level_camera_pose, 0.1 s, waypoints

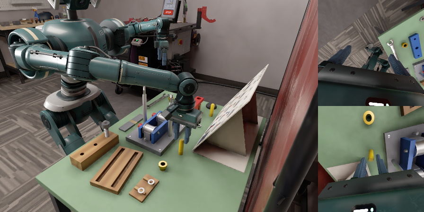R 86 445 565, 0 100 0, -84 0 54, 29. L 21 341 1176, 0 100 0, 22 0 -98, 110. Base. Camera 522, 1 49 87, 100 -1 0
R522611391500600500416500554029 L505585544500600500522500402110 B500500500

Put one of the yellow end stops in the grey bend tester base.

R522614391501600500415501553029 L505585544500600500520500402110 B501500500
